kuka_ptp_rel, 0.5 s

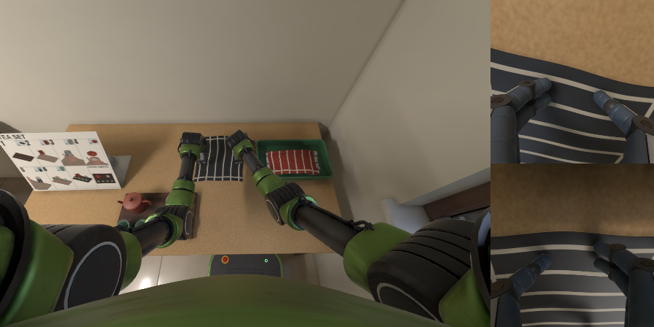R joints -29 30 50 -20 -45 -148, 630 53 780, -2 0 -100, -99 -12 2, 54, tips 0 -36 146, 12 35 147, -12 35 146. L joints 1 15 72 -6 -50 -169, 623 243 780, -3 -1 -100, 99 16 -3, 54, tips 0 36 145, 12 -35 147, -12 -35 147. Torso joints 667. Base. Camera 100 3 1655, 48 1 -88, 2 -100 0

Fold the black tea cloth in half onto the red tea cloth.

R: PTP_REL {A1 -0.20, A2 -0.48, A3 0.43, A4 0.00, A5 -0.33, A6 0.09}
R: GRIP(33.1)
R: SET_thumb({thumb_x 0.0, thumb_y 15.4, thumb_z -3.6})
R: SET_index({index_x 0.0, index_y -12.3, index_z -2.3})
R: SET_middle({middle_x 0.0, middle_y -12.7, middle_z -2.0})
L: PTP_REL {A1 -0.03, A2 -0.76, A3 0.71, A4 -0.03, A5 0.04, A6 0.05}
L: GRIP(41.0)
L: SET_thumb({thumb_x 0.0, thumb_y -9.3, thumb_z -1.3})
L: SET_index({index_x 0.0, index_y 8.4, index_z -0.9})
L: SET_middle({middle_x 0.0, middle_y 7.9, middle_z -0.9})
